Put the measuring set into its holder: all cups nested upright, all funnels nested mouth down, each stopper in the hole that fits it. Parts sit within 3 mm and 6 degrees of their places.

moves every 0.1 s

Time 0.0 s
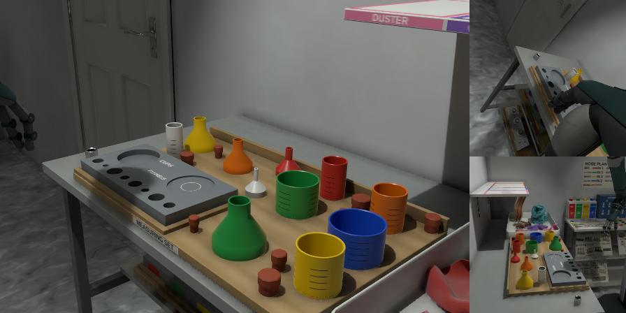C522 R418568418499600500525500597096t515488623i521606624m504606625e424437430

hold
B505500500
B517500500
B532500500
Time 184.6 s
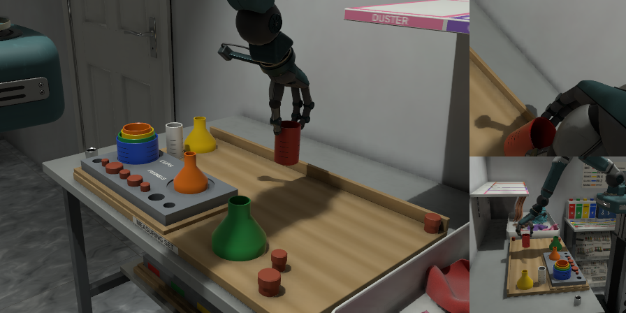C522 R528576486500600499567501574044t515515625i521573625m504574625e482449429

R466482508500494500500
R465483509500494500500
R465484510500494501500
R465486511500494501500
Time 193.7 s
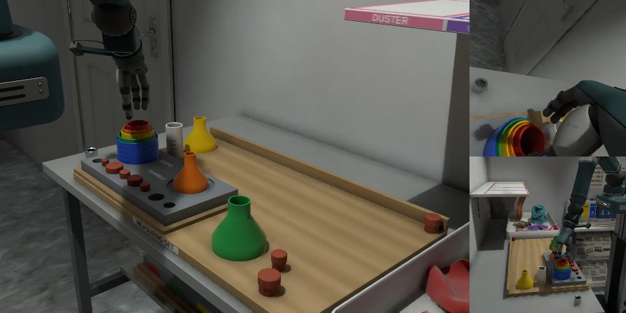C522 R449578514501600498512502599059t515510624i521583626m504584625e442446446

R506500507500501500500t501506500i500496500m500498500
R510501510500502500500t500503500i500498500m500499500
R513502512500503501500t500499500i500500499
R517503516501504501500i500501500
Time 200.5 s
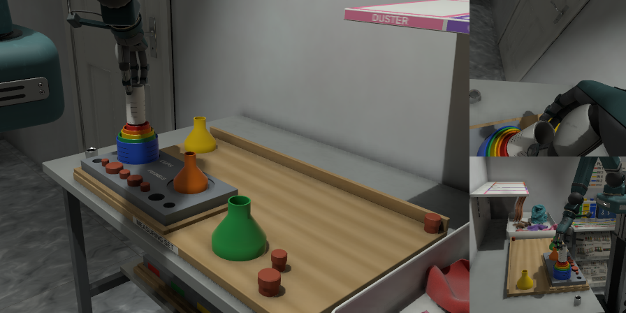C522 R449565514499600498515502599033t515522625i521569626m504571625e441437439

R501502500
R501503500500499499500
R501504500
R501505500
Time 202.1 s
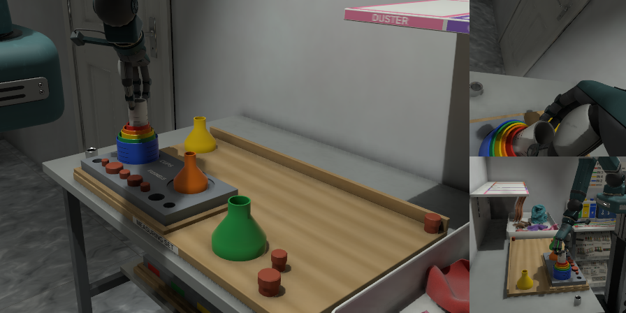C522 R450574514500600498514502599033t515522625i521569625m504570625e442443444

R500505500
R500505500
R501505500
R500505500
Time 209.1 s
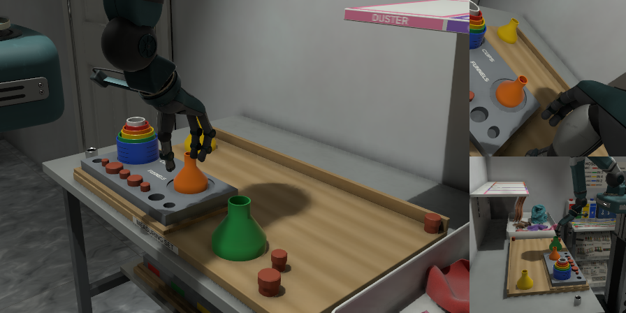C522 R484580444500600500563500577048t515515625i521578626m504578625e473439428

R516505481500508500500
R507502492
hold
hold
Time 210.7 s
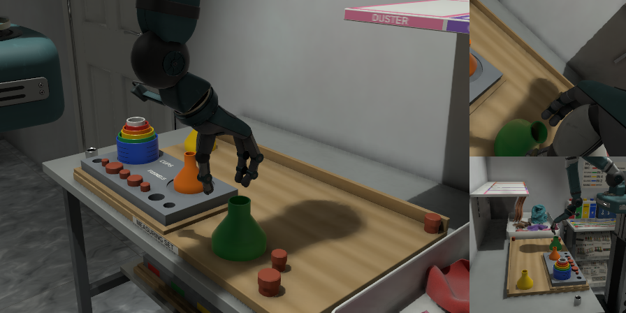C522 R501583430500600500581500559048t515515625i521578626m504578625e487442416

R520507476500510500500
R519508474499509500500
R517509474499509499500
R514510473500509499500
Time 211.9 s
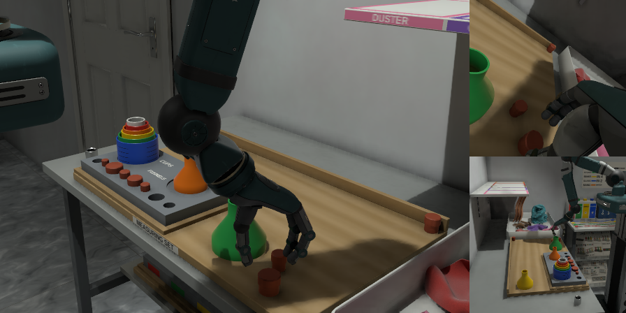C522 R517600402499600500596501526048t515515625i521578626m504578625e508459396

R501519498
R500513498
R499509499
R500505500
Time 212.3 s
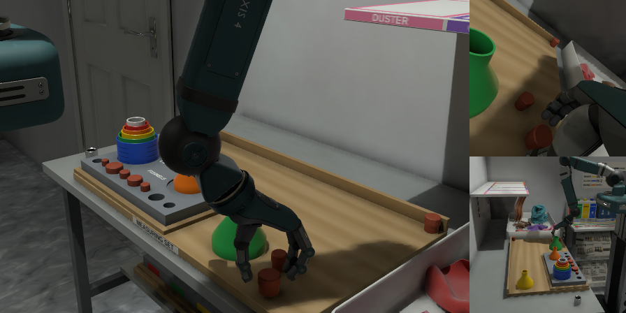C522 R517605401499600500597501526048t515515625i521578626m504578625e510466396

hold
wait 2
Rt500506500i500494500m500495500
R500501500
Ri500494500m500495500
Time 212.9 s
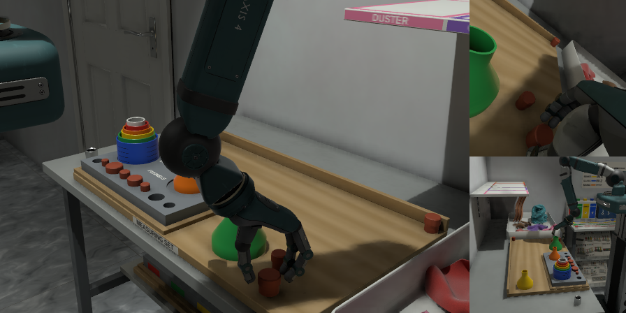C522 R517606401499600500597501526038t515520625i521572626m504574625e511467396

Rt500505500i500494500m500495500
Rt500505500i500494500m500495500
Rt500505500i500494500m500495500
Rt500506500i500494500m500495500
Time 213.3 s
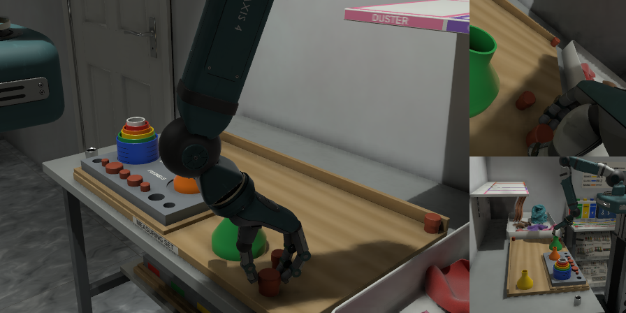C522 R517606401499600500597501526029t515524625i521566626m504568626e511467396

Rt500502499i500498499m500499499
Rt500507498i500496498m500499499
Rt501511497i499494498m500498499
Rt501512497i499493498m501497499
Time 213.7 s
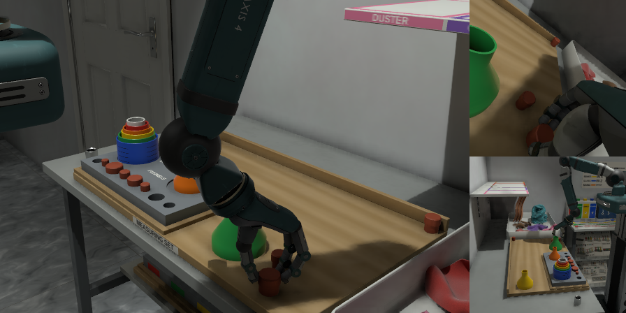C522 R517606401499600500597501526027t515525624i521566625m504568625e511467396

Rm501496499
R500499500i500492498
R500495500
R501491500
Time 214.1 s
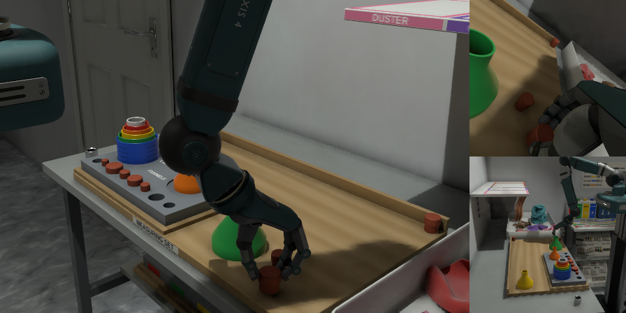C522 R517605401499600500597501526027t515525624i522565625m504568625e510466396

R500485500
R500480500
R499476502500499500500
R498473507500497500500
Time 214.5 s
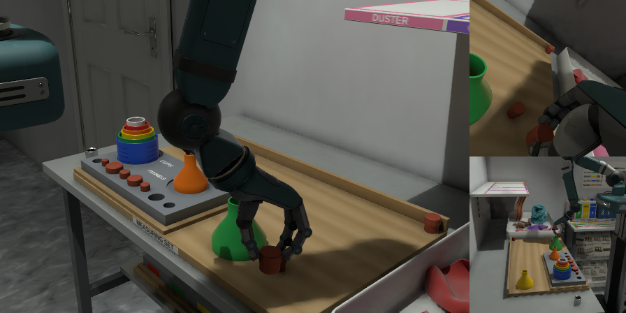C522 R517595402499600500596501527027t515525624i522565625m504568625e507457396

R495475515500495500500
R493479521500493500500
R492482525500491500500
R492484528500491500500
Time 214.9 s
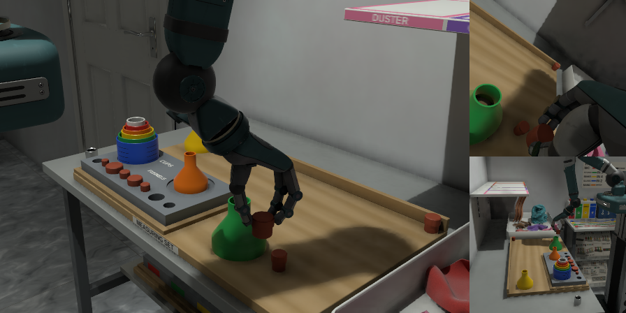C522 R514586411500600500593500538027t515525624i522565625m504568625e499447401

R491487528500491500500
R489489528500490500500
R486491528500490500500
R483493528500490500500
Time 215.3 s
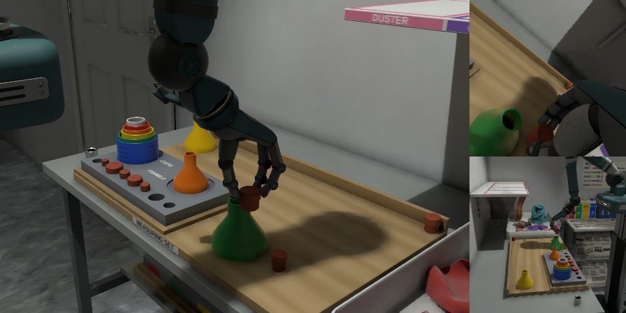C522 R509582422500600499586500551027t515525624i522565625m504568625e492441408

R480496527500490500500
R478499526500489500500
R478502526500489501500
R477503526500489501500
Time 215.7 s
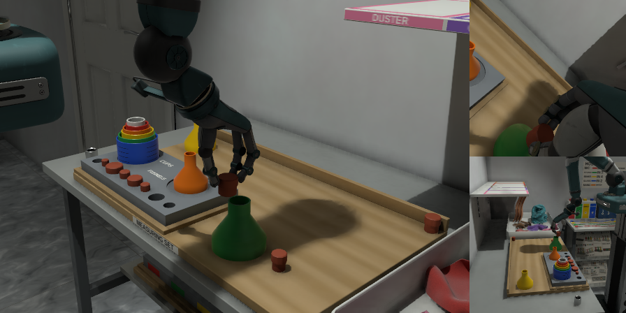C522 R500582433500600499577501564027t515525624i522565625m504568625e485440416

R476504525500489500500
R476505524500490500500
R477506524500490500500
R477507524500490500500
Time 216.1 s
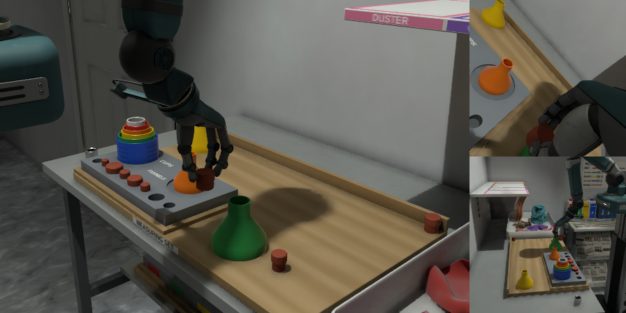C522 R490584443500600498566501576027t515525624i522565625m504568625e480443425

R476508523500490500500
R476507522500490500500
R476507521500490500500
R475507521500490500500
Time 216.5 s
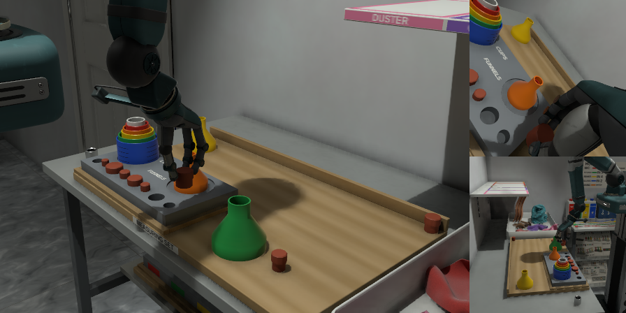C522 R481587451501600498555501584027t515525624i522565625m504568625e473446434

R475507521501490500500
R475508521500491500500t502510498i499493498
R477509520500491500500
R480509517500493500500
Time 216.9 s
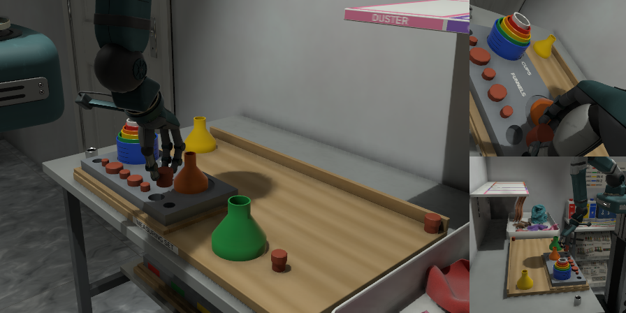C522 R470591460501600498541501591027t516525624i521565625m504568625e465450441

R486512512500495500500
R491515507501497500500
R494514502
R497510500
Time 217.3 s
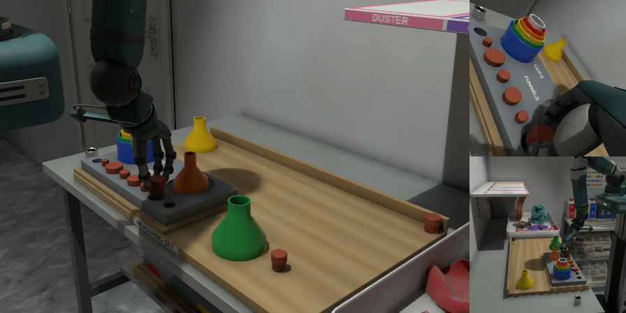C522 R466597463501600499537501593027t516525624i521565625m504568625e463456446

R499505500
hold
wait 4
R500501500
R500502499
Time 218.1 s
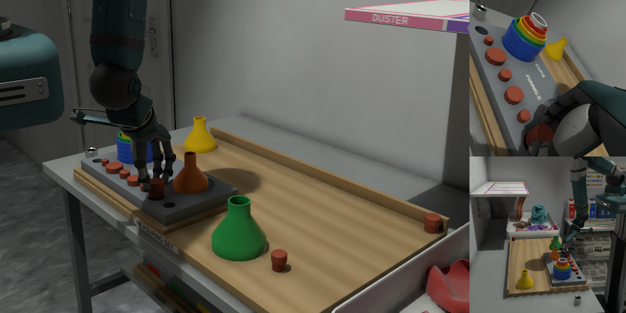C522 R466598463501600499537500593027t516525624i521565625m504568625e463458447

R500502499
R500503500
R500504500
R500504500
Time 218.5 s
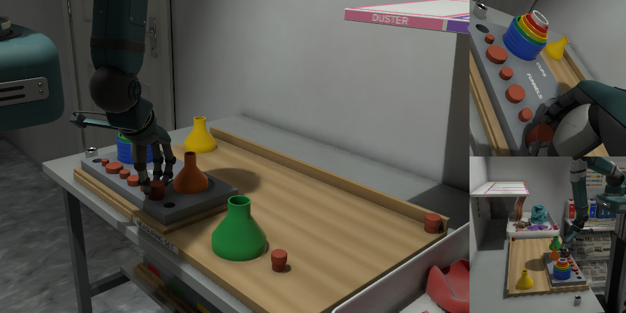C522 R466599463501600499537500593027t516525624i521565625m504568625e463459447

R500499500t500511498
hold
hold
hold
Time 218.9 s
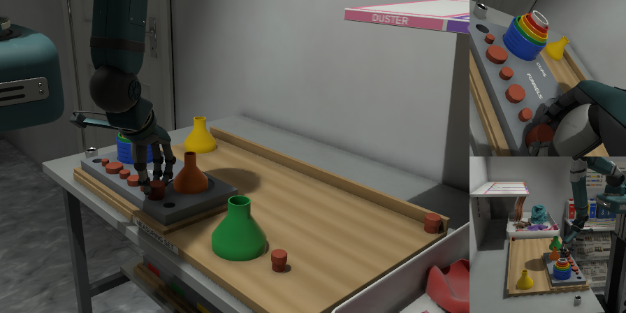C522 R466599463501600499537500593027t516525624i521565625m504568625e463459447

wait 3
R500500499
R499500499
R499501499
hold
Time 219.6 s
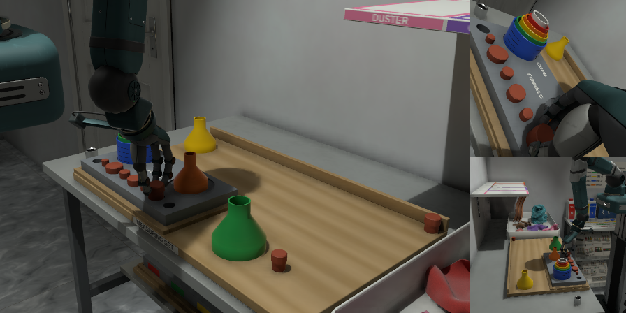C522 R466599463501600499537500593027t516525624i521565625m504568625e463459447

R500502499
R500504499
R500504499m500496498
R500503499
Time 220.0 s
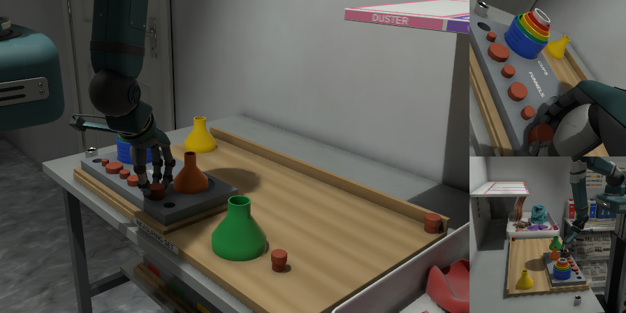C522 R466601462501600499537500593027t515525624i521565625m504568625e463460448

R500503499
R500503499
R500502499
R500502499
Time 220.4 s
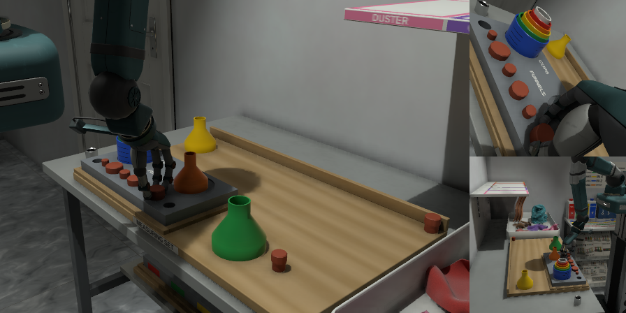C522 R466601462501600499537500593027t515526624i521565625m504568625e463461448

R500502499
R501502500
hold
hold
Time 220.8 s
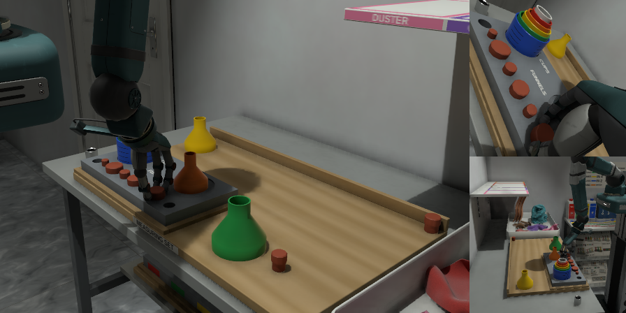C522 R466602462501600499537500593027t516526624i521566625m504568625e463462448

Rt500509498i500494499m500496499
Rt500504499i500497499m500498499
Rt500499500i500501500m500501500
Rt500497500i500503500m500503500
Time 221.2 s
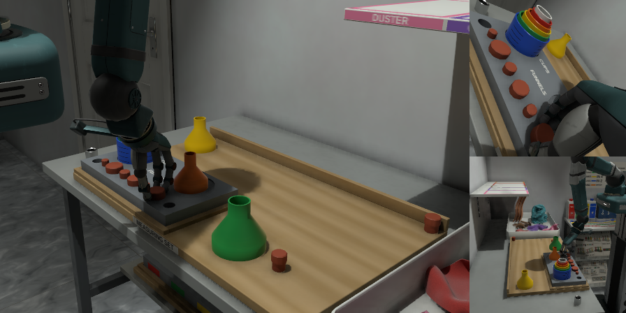C522 R466602462501600499537500593028t516525624i522566625m504569625e463462448

Rt500496500i500504500m500505500
Rt500494500i500508500m500507500
Rm500503500
Rt500498500
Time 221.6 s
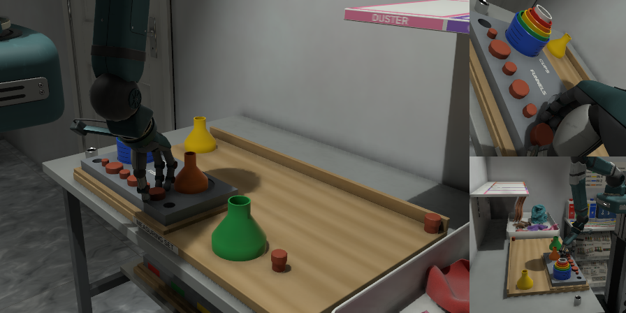C522 R466602462501600499537500593041t516519625i522575625m504575625e464462448

Ri499501500
hold
R500499500
R500495500
R500489499
R500486499
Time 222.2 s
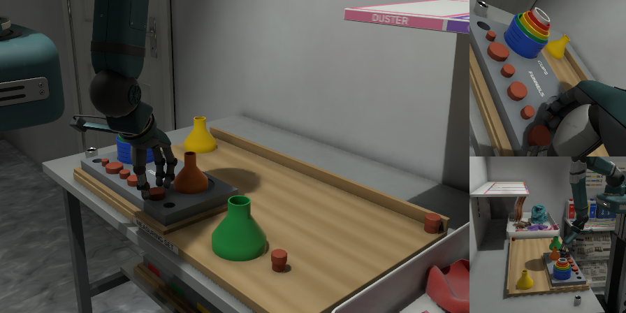C522 R466601462501600499537500593041t516519624i521575625m504574625e463460447

R500487499
R500492500
R500497500
hold
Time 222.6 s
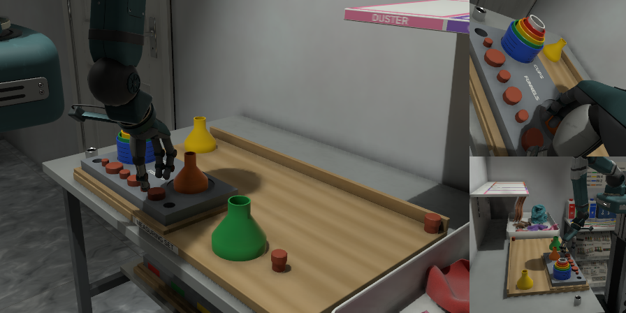C522 R466596462501600499537500593041t516519624i521575625m504574625e462456446

hold
R503498497500501500500t499501500i500499500
R506496494500503500500
R511495490500505501500
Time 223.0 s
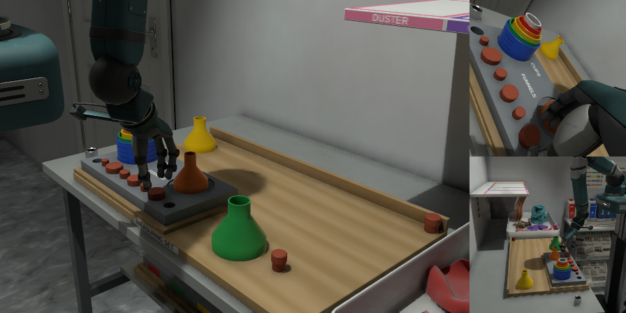C522 R468595460501600499540501592040t515520624i521574625m504574625e464455445

R515494487500506500500
R520493483500508500500
R524491480500509500500
R526489479500510500500
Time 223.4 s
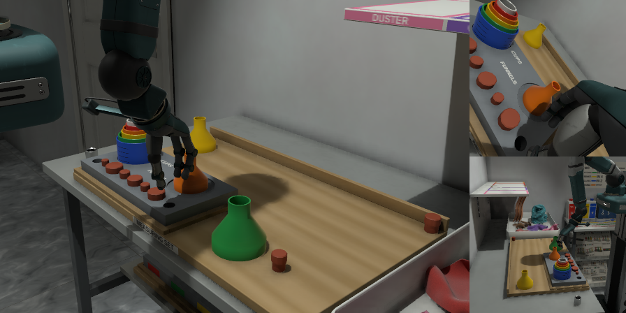C522 R476592454501600499550501587040t515520624i521574625m504574625e470452440

R526489479500511500500
R526491479500511500500
R526493479500511500500
R527493479500511500500
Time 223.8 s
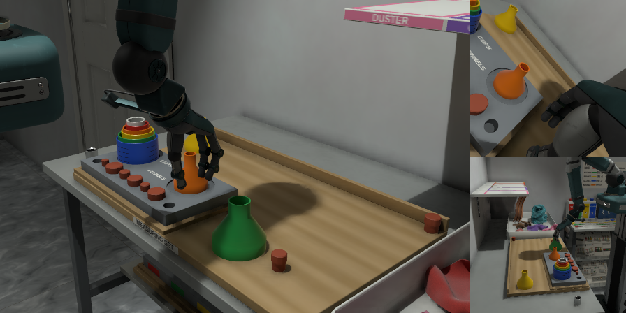C522 R488588445500600499565500576040t515520624i521574625m504574625e478448431

R527493479500511500500
R527494480500510500500
R527495480500510500500
R527495480500510500500
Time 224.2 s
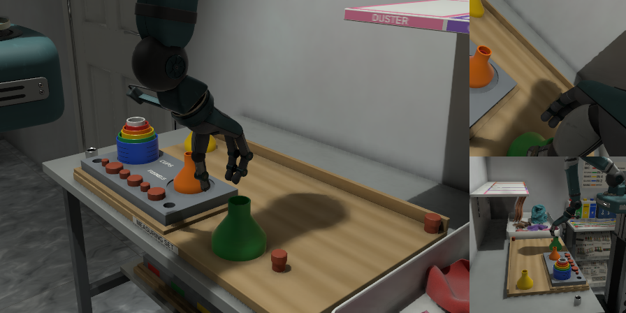C522 R498585438499600500575501566040t515520624i521574625m504574625e485445422

R528495479500510500500
R527497477500510500500
R525499476500510500500
R523501474500510500500
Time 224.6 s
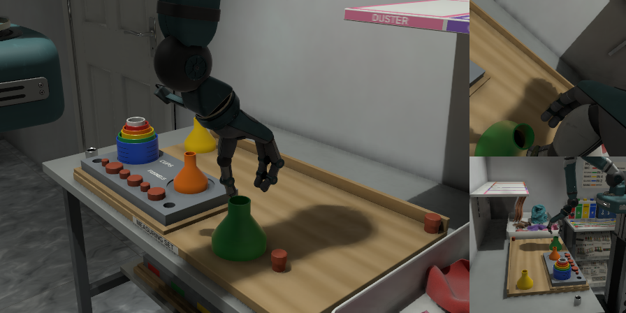C522 R510584428499600500585501552040t515520624i521574625m504574625e490443413

R523503473500510500500
R523506473500510500500
R522510475500509499500
R517518480499506499500
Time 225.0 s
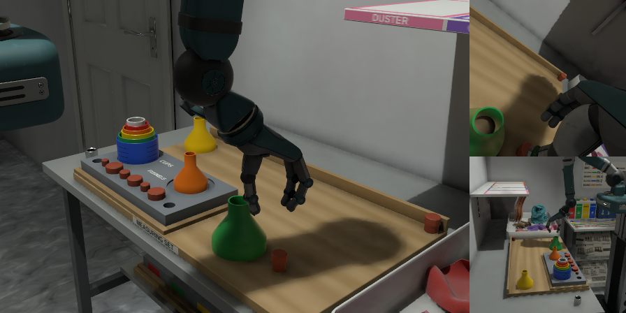C522 R519588417499600500592500540040t515520624i521574625m504574625e497446405

R511524486499504500500
R505527492
R501527497
R499525499
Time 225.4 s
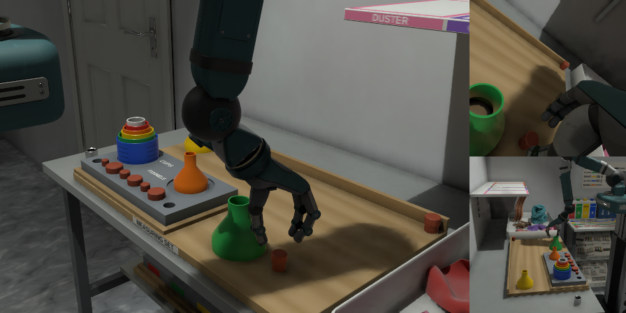C522 R521600415499600500593501538040t515520624i521574625m504574625e504457404

R499521500
R500516500
R501511500
R501505500
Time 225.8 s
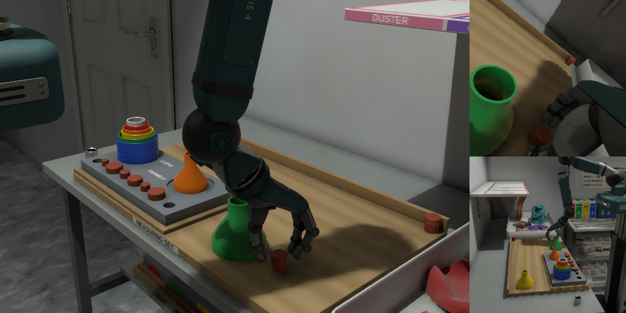C522 R521606415499600500593501538040t515520624i521574625m504574625e507465405

R500501500
hold
hold
R500500501t500505500i500495500m500496500
R501500502
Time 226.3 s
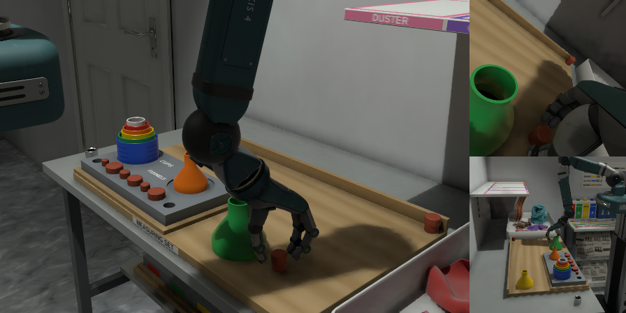C522 R521606415499600500593501538038t515521624i521573625m504574625e507465406

Rt500505500i500495500m500496501
R500500501t500505500i500495500m500496501
Rt500504500i500495500m500495500
Rt500504500i500495500m500494500
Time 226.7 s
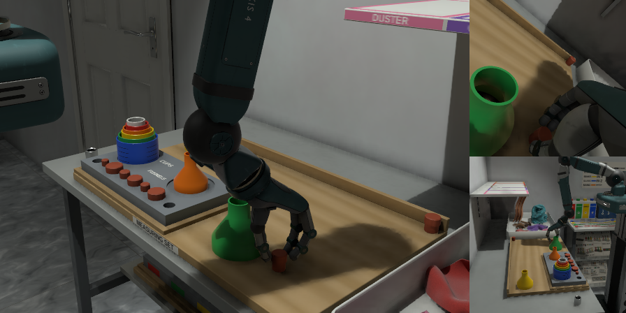C522 R521606415499600500592501538024t515528625i521565625m504567626e507465406

Rt500505500i500495500m500494500
Ri500495500m500495500
Rt500499500i500494500m500500499
Rt500504499i500498499m500498499
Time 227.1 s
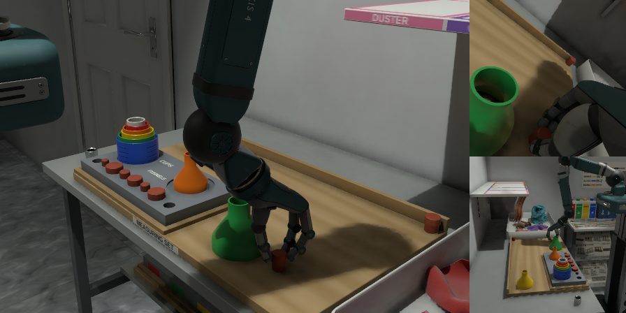C522 R521606415499600500592501538020t515528625i521561626m504564625e507465406

Rt501509498i500497499m500497499
Rt501511497i500497498
R500499500m500497499
R500495500t500508498
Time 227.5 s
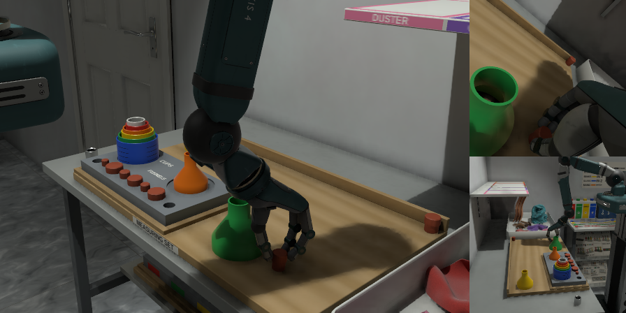C522 R521606415499600500592501538018t515530624i521562625m504564626e507465406

R500490499m500496498
R499484500i500495499
R499478500500500500500
R499472501
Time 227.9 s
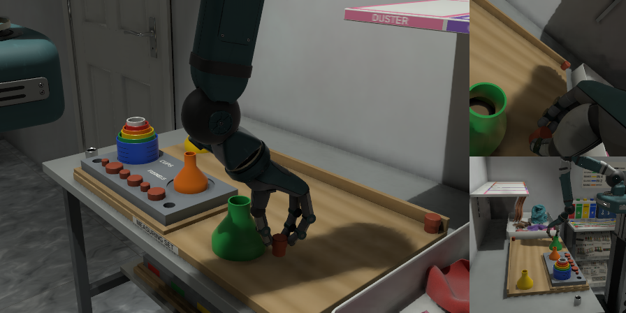C522 R521599415499600500592501538018t515530624i521561625m504564625e504458405

R499469502500499500500
R494470506500497500500
R488473511500496500500t500509498
R482479517500494500500
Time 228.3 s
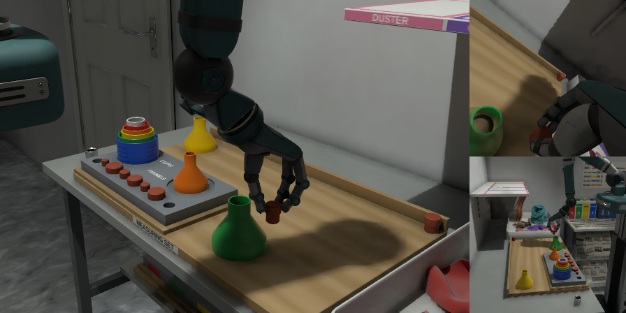C522 R517585419500600500591500542018t515530624i521561625m504564625e497445404

R478484521500492500500
R475489523500490500500t500510497i499494498m501495498
R474493524500490500500
R474497524500490501500t500511497
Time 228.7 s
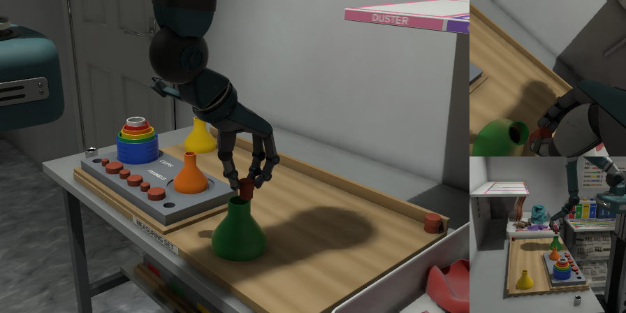C522 R507581428500600500583500555018t515530624i521561625m504564625e489440411

R473499523500490501500
R473502524500489500500
R474505525501489500500t501509498i500495499m500496499
R474507525501490501500t500508498i500496499
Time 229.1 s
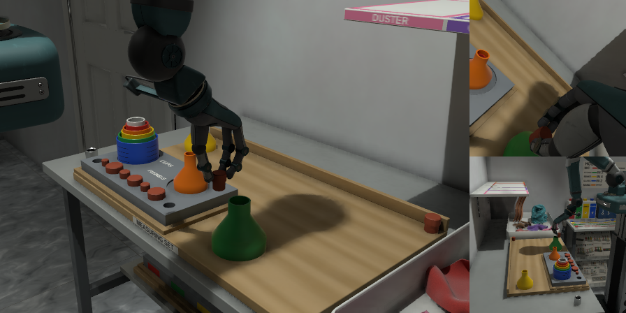C522 R496582438500600500574500568018t515530624i521561625m504564625e483441420

R474508523500490501500t501509498
R474509521500489500500i500495498m500495498
R473510520500489500500t501510497i500494498
R473510521500490500500t500510497
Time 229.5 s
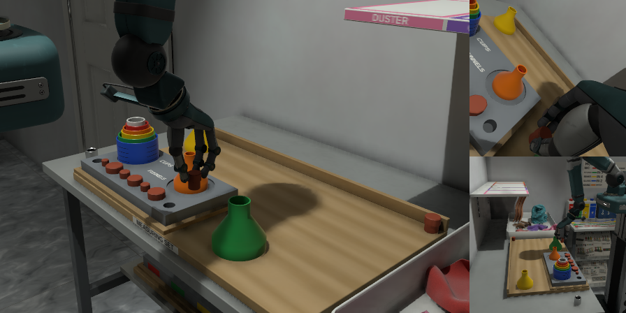C522 R486586445500600499563501577018t516530624i521561625m504563625e477445430

R473511521501490500500t500511497
R474512519501490500500
R477513517500492501500
R484515513500494501500
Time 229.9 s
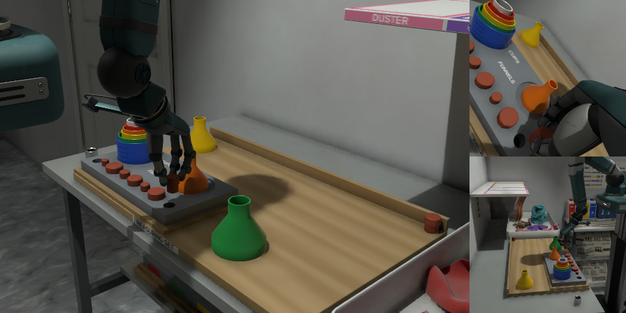C522 R475592454499600499551501586017t515530624i521561625m504563625e471451439

R491517508
R496514504
R499510501
R500505500
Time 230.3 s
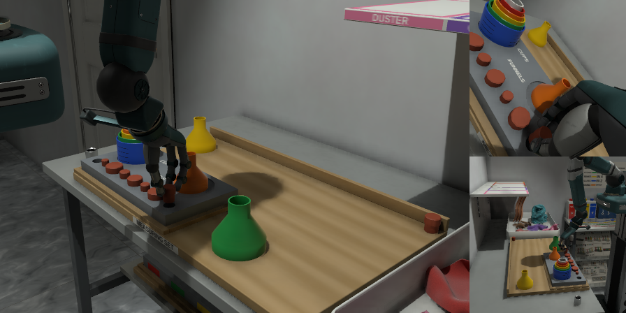C522 R473597455499600499549501587017t515530624i521561625m504563625e470457443

hold
hold
R499501499500498499500
R499502498501497497500
